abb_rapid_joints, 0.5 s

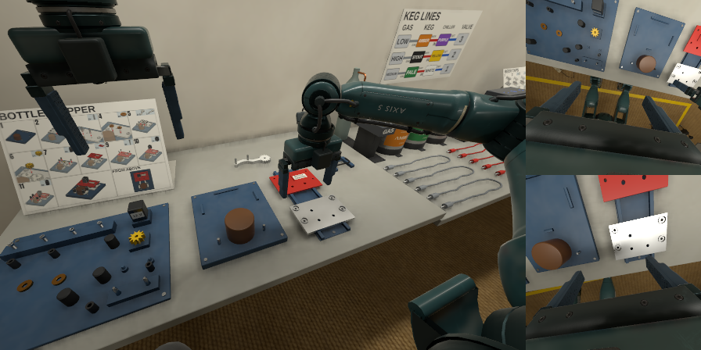R joints 105 60 -96 112 -81 93 -129, 421 -266 975, 1 -1 -100, 1 -100 1, 110. L joints 132 17 -101 84 -51 97 -115, 415 39 1160, 0 0 -100, 0 -100 0, 110. Torso joints 344. Base. Head -22 37. Camera 111 -32 1286, 74 -30 -60, -37 -93 0
T_ROB_R: MoveAbsJ [105.0,59.9,-96.1,111.9,-81.4,93.5,-128.9], vmax, fine, tool0;
T_ROB_R: g_MoveTo 110.0;
T_ROB_L: MoveAbsJ [131.9,17.2,-100.6,83.7,-50.7,97.3,-114.6], vmax, fine, tool0;
T_ROB_L: g_MoveTo 110.0;
Set_torso [343.8];
Set_base [0.0,0.0,0.0];
Set_head [-21.7,36.8];

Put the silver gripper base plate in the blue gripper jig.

T_ROB_R: MoveAbsJ [105.1,59.8,-96.1,112.0,-81.4,93.5,-128.8], vmax, fine, tool0;
T_ROB_L: MoveAbsJ [132.0,17.3,-100.5,83.9,-50.7,97.2,-114.6], vmax, fine, tool0;
Set_base [37.5,-61.4,-1.1];
